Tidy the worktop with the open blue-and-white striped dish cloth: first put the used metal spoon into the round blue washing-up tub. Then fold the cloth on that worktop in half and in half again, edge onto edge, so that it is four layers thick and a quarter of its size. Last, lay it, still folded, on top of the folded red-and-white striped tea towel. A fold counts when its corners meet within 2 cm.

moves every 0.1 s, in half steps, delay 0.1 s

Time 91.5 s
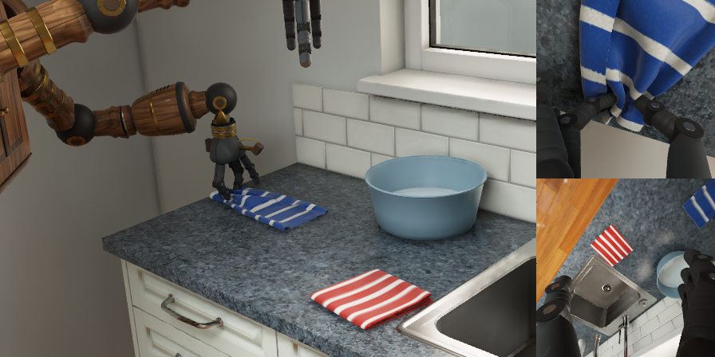C519 R507569602500600500503500600126t500425645i523574647m500574647r477574647e432539572 L461676723500600502452502412020t500519643i523412640m500481645r477412640e375626718

Li500493495m500498501r500493495
L500500500i500494495r500494496
L499502502t500502501i500495496r500495495
Lt500501501i500496497r500495496
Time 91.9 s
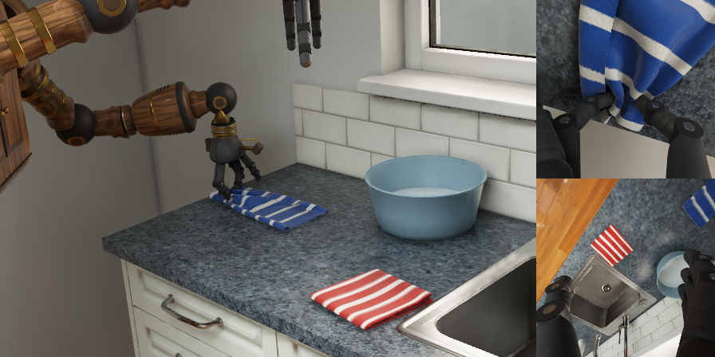C519 R507569602500600500503500600126t500425645i523574647m500574647r477574647e432539572 L461676723500600502452502412022t500519644i523404635m500480646r477404635e375626718

L499504502
hold
Li500499499r500499499
hold
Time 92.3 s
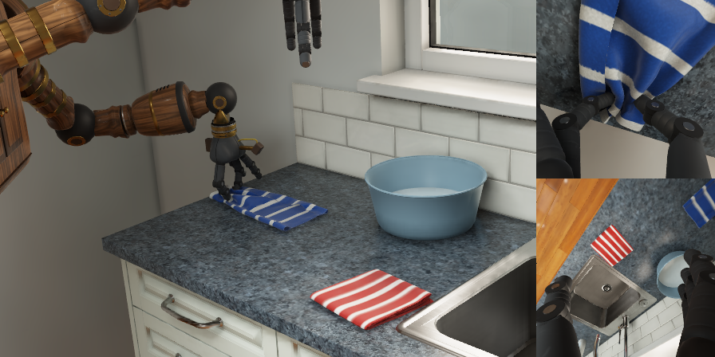C519 R507569602500600500503500600126t500425645i523574647m500574647r477574647e432539572 L461676723501600502452502412022t500519644i523401632m500479646r477399631e375626718

hold
L499502502i500499499
L499500502
hold
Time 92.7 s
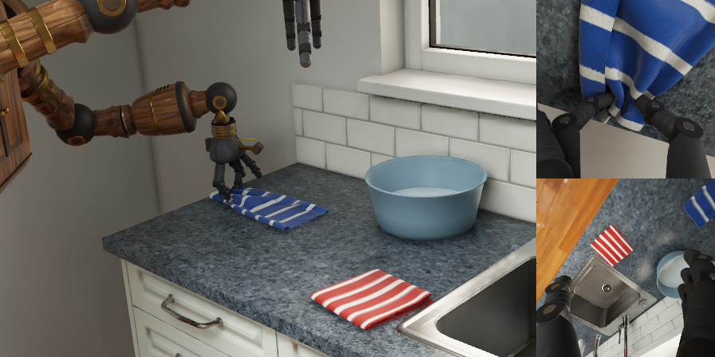C519 R507569602500600500503500600126t500425645i523574647m500574647r477574647e432539572 L461676723500600502452502412023t500520644i523400631m500479646r477401632e375626718

hold
hold
Lt500502501m500498500r500497497
Lt500508501i500499499m500494500r500496497
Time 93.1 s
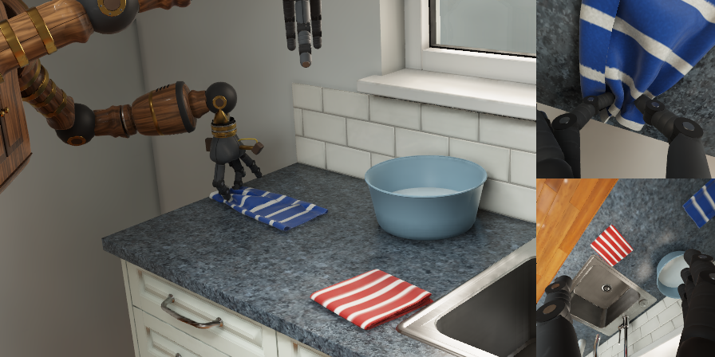C519 R507569602500600500503500600126t500425645i523574647m500574647r477574647e432539572 L461676723500600502452502412023t500520644i523400631m500479646r477401632e375625719

Lt500514501i500498499m500489501
Lt500515500m500489500
Lt500514500i500499499
Lt500512500
